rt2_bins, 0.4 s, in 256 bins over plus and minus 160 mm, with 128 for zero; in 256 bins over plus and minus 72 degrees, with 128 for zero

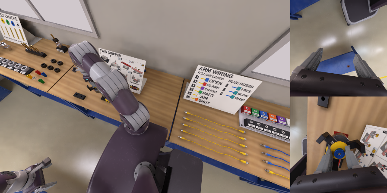R 506 -386 162, 0 0 -100, 41 -91 0, 38. L 398 195 146, 0 0 -100, -84 54 0, 89. Base. Head -69 61. Camera -34 -62 828, 17 -46 -87, -93 -36 0

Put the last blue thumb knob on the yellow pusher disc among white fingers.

0 127 128 139 128 128 128 153 128 128 128 128 128 128 13 128 128 128 128 128
